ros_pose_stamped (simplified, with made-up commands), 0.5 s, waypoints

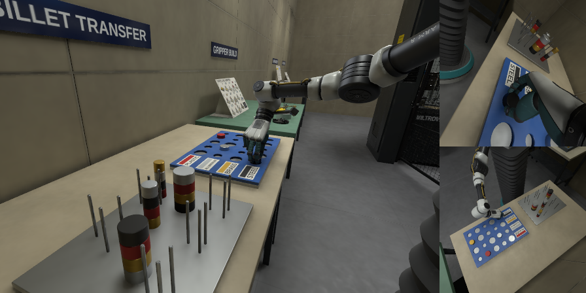R 322 -600 29, 0 0 -100, 47 88 0, 30, tips 15 24 124, 24 67 125, 6 72 125, -10 43 56, -22 42 51. Base. Camera 406 158 339, 7 -94 -34, -100 -8 3
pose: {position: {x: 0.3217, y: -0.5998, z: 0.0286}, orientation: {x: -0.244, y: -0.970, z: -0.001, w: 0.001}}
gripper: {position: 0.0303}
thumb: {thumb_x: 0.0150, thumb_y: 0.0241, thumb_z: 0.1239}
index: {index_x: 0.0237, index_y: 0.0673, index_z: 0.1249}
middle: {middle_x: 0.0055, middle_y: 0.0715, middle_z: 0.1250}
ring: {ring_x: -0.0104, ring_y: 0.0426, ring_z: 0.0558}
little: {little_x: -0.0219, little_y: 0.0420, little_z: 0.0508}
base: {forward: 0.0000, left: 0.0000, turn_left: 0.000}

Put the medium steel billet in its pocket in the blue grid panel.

pose: {position: {x: 0.3217, y: -0.5998, z: 0.0246}, orientation: {x: -0.244, y: -0.970, z: 0.000, w: 0.000}}
gripper: {position: 0.0161}
thumb: {thumb_x: 0.0160, thumb_y: 0.0441, thumb_z: 0.1189}
index: {index_x: 0.0217, index_y: 0.0583, index_z: 0.1229}
middle: {middle_x: 0.0065, middle_y: 0.0605, middle_z: 0.1220}
ring: {ring_x: -0.0100, ring_y: 0.0413, ring_z: 0.0564}
little: {little_x: -0.0212, little_y: 0.0411, little_z: 0.0514}
base: {forward: -0.0001, left: 0.0001, turn_left: 0.000}
